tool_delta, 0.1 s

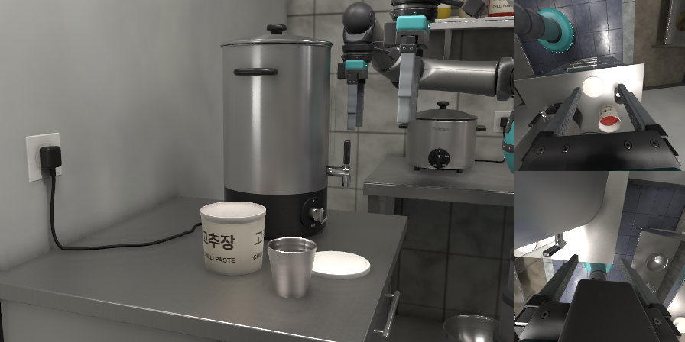R 223 93 1166, 0 100 0, 35 0 94, 80. L 227 48 779, -3 100 -1, -39 -2 -92, 71. Camera 319, 0 17 99, 100 0 0

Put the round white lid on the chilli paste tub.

R500500500 L484503519492491514484
